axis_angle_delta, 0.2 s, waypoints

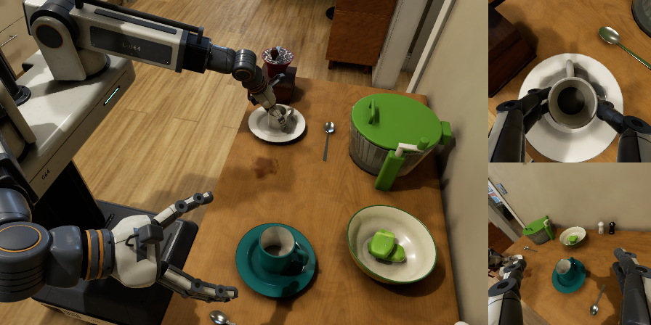R 577 -284 320, 73 52 -44, 46 -85 -24, 126, tips 0 -75 146, 12 74 147, -12 74 147. L 568 346 49, 36 31 -88, 63 -78 -1, 52, tips 0 39 145, 12 -30 146, -12 -30 146. Camera 685 -513 781, -17 64 -75, 97 25 0

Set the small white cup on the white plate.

left position: 0.0 0.0 -0.2; gripper: 5.6; thumb: 0.0 0.3 0.0; index: 0.0 -0.3 0.0; middle: 0.0 -0.3 0.0
